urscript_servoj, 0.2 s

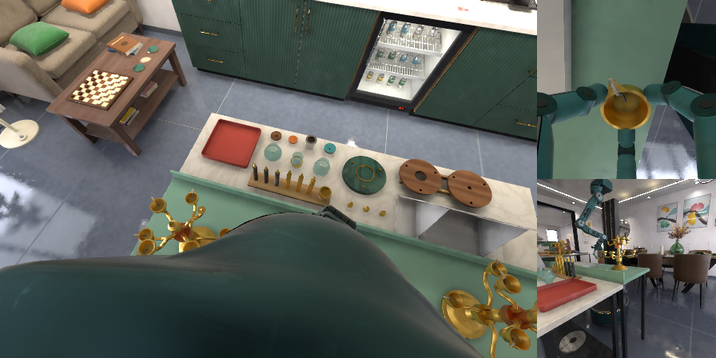R joints -157 -42 111 1 -108 -3, 105 -21 844, -4 -3 -100, -93 37 3, 40, tips 0 -29 151, 24 14 152, -25 14 152. Torso joints 844. Base. Camera 91 18 1719, 44 13 -89, 28 -96 0
servoj([-2.7399, -0.7257, 1.9426, 0.0200, -1.8869, -0.0448])
rq_move(186)
set_thumb([0.000, -0.029, 0.151])
set_index([0.024, 0.014, 0.152])
set_middle([-0.025, 0.014, 0.152])
set_torso([0.844])
set_base([0.000, 0.000, 0.0000])

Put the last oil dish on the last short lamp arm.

servoj([-2.7212, -0.7269, 1.9914, -0.0705, -1.9181, -0.2039])
rq_move(211)
set_thumb([0.000, -0.018, 0.147])
set_index([0.009, 0.005, 0.145])
set_middle([-0.008, 0.005, 0.145])
set_base([0.000, 0.000, 0.0003])
